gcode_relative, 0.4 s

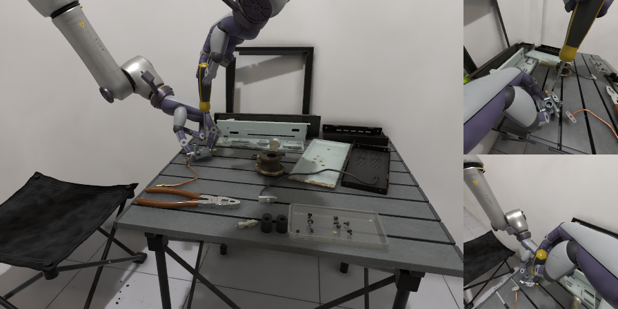R 590 16 203, -26 35 -90, 60 79 13, 18, tips 12 34 136, 24 68 138, 5 69 137, -11 28 71. L 602 62 23, -30 -55 -78, -88 48 0, 30, tips 16 -29 136, 24 -73 137, 6 -79 137, -11 -28 70. Camera 145 -487 320, 66 63 -40, 69 -72 -1

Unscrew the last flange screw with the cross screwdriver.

T1 G91 G1 X-1.8 Y-1.7 Z-0.7 A0.7 B1.6 C-17.5 S3.6
T2 G91 G1 X0.0 Y-0.1 Z0.0 A0.0 B0.0 C0.0 S15.2
